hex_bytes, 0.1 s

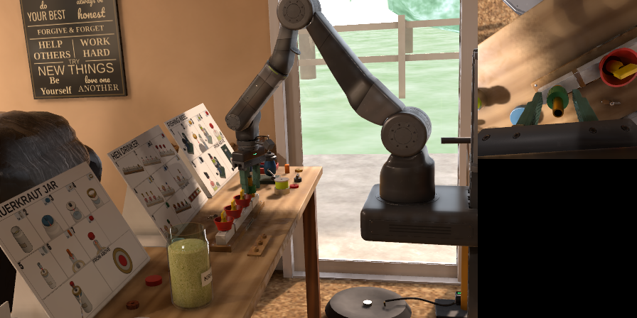R 1 532 1865, 0 100 0, -63 0 -78, 48. Base. Camera 1409, -2 23 97, 100 7 0

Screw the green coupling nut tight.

7F77FD808800800800ECD800800800
